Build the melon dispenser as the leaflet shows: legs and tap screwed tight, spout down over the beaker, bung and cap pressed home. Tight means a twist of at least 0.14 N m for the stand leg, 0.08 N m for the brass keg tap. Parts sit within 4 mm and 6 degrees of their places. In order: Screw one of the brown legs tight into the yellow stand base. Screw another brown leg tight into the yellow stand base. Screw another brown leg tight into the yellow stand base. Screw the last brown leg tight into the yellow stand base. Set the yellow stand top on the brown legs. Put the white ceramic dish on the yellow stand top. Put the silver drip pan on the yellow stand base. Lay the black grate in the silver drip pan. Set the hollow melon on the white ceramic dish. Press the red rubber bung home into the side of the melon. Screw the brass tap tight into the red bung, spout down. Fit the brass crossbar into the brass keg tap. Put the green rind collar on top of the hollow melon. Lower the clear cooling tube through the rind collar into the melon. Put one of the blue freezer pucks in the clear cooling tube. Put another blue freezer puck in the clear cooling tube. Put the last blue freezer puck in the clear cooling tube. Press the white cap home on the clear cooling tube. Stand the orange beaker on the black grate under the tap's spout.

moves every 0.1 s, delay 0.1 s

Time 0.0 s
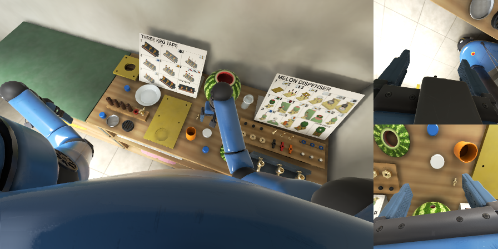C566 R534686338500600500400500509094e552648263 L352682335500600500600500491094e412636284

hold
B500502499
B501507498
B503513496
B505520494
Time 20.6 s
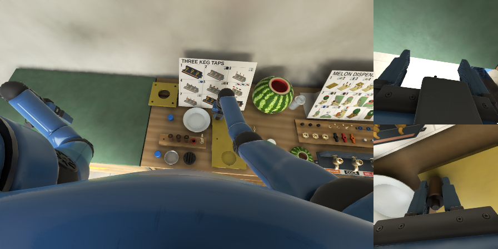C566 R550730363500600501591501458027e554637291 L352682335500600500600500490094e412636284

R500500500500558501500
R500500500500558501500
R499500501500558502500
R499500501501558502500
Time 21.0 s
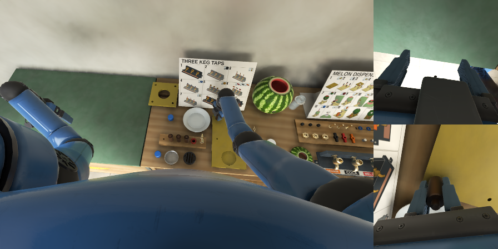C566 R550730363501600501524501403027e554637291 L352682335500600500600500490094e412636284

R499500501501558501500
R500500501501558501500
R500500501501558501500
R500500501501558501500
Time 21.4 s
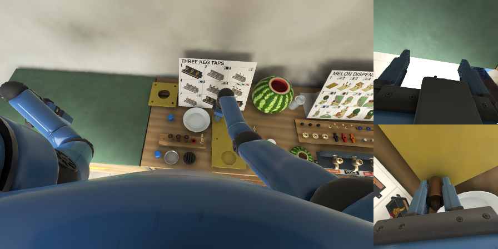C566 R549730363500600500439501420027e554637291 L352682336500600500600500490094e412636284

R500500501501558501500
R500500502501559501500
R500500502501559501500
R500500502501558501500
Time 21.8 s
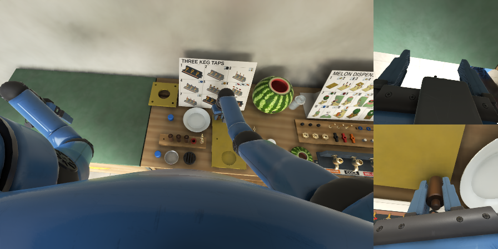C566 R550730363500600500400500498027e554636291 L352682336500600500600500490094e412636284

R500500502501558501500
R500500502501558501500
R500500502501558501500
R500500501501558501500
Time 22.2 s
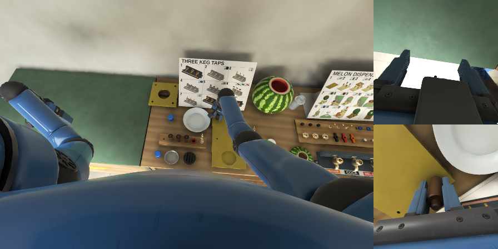C566 R549730363500600500436500577027e554636291 L352682336500600500600500490094e412636284

R500500501501558501500
R500500501501558501500
R500500501501559501500
R500500501501559501500
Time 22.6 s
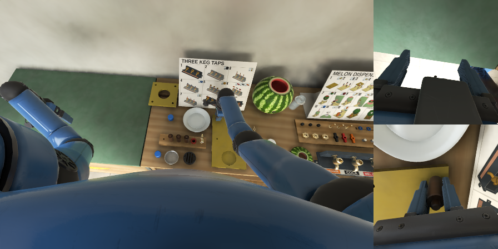C566 R549730363500600500509500600027e554636291 L352682335500600500600500490094e412636284

R501500501501558501515
R501500501501558501509
R500500501501554501500
R500500501501533500500
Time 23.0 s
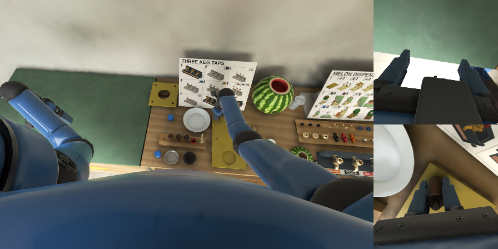C566 R550730363500600500584500555027e554636291 L352682335500600500600500490094e412636284

R500500499501507500500
R500500499500477500500
R500500499500453500500
R500499500500443500500
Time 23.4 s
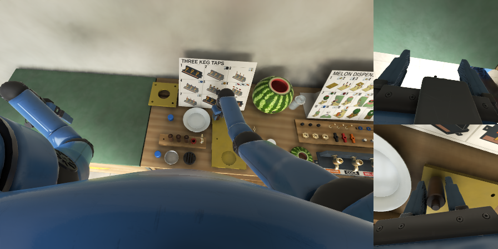C566 R549730364500600501585500552036e554637291 L352682335500600500600500490094e412636284

R500500499500442499500
R500500500501442499500
R500500500500442499500
R500500500500442499500
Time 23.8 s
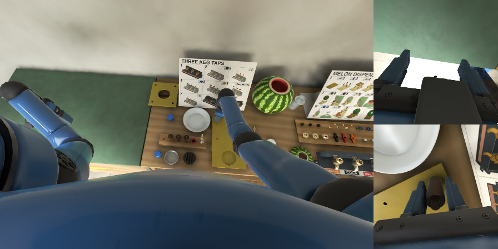C566 R549730363500600501513499599036e554637291 L352682335500600500600500490094e412636284

R500500500500442500500
R500500499500442500500
R500499500500442499500
R500500500500441499500
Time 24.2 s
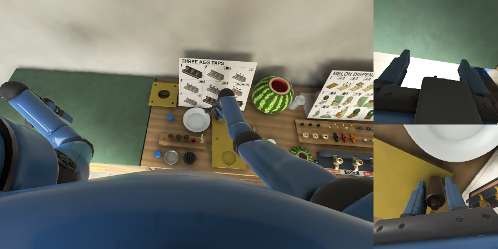C566 R549730363499600501431499572036e554637291 L352682335500600500600500490094e412636284

R500500500500441499500
R501499500500442499500
R500499499500442499500
R500500499500442500500
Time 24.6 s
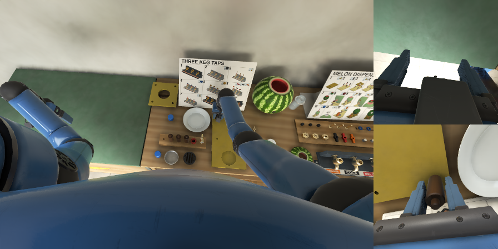C566 R549730364500600501400500490036e554637291 L352682335500600500600500490094e412636284

R500500500500442500500
R500499501501442499500
R500500500501442499500
R500500499500442499500
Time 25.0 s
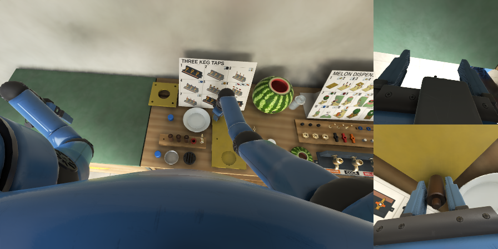C566 R549730363500600502446501416036e554637291 L352682335500600500600500490094e412636284

R500500500500442499500
R500500500500442499500
R500500500500442499500
R500499500500442499500
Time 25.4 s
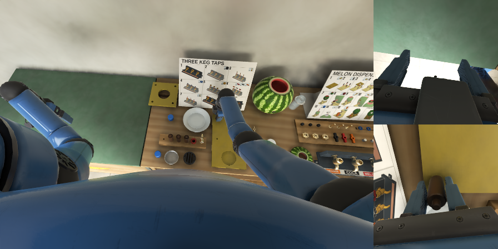C566 R549730363500600501521501402036e554637291 L352682335500600500600500490094e412636284

R500499500500442500486
R500500499500442500500
R501500500501446499500
R500500500501467499500
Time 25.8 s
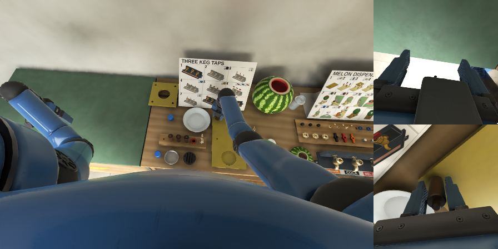C566 R549730363500600501593501465036e554637291 L352682335500600500600500490094e412636284

R500500500500489500500
hold
hold
R500500499500525501494
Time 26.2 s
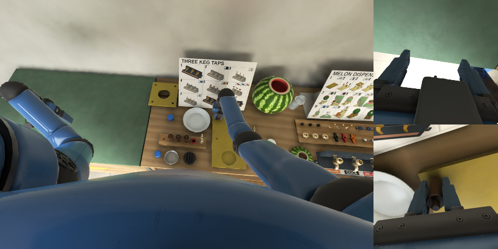C566 R549730364500600501599500483027e554637291 L352682335500600500600500490094e412636284

R500500499500550501500
R500500499500557501500
R499500500500558501500
R499500500500558502500
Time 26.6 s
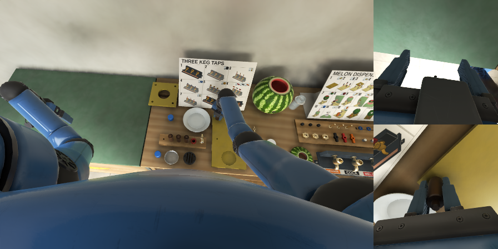C566 R550730363501600501564501423027e554637291 L352682335500600500600500490094e412636284

R499500500500558502500
R499500500500558502500
R499500501501559502500
R499500501501559501500
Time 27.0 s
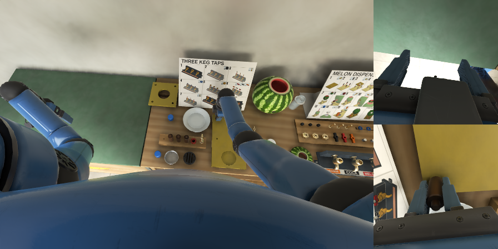C566 R550730363500600500480501402027e554637291 L352682335500600500600500490094e412636284

R499500501501558501500
R499500502501558501500
R499500502501558501500
R499500502501558501500
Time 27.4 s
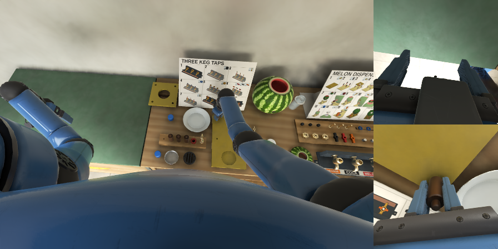C566 R550730363500600500411500455027e554636291 L352682336500600500600500490094e412636284

R499500502501558501500
R500500502501558501500
R500500502501558501500
R500500502501558501500
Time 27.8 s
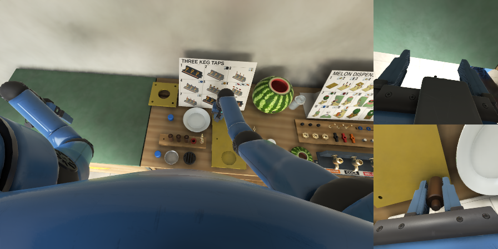C566 R549730363500600500409500541027e554636291 L352682336500600500600500490094e412636284

R500500502501558501500
R501500502501558501500
R501500502501559501500
R501500502501559501500
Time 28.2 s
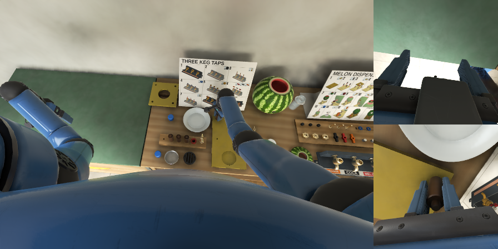C566 R549730363500600500476500597027e554636292 L352682336500600500600500490094e412636284

R501500501501558501500
R501500501501558501500
R501500501501558501514
R501500501501558501509
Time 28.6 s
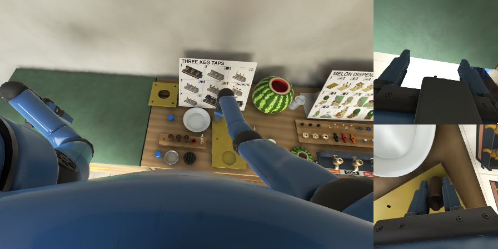C566 R549730363500600500561500580027e554636292 L352682335500600500600500490094e412636284

R501500500501554501500
R500500500501534500500
R500500500500508500500
R500500500500478500500
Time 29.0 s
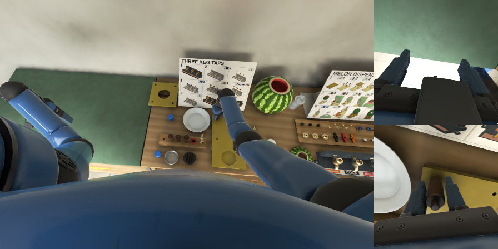C566 R549731364500600501596500529036e554636291 L352682335500600500600500490094e412636284

R500500499500456500500
R500500499500448499500
R500499500501447499500
R500499500500446500500
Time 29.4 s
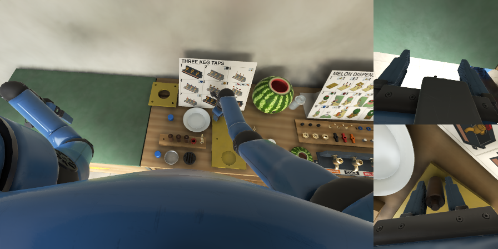C566 R550731363500600501567499574036e554636291 L352682335500600500600500490094e412636284

R500500499500447500500
R500500500500447499500
R500500500500446499500
R500499500500446500500
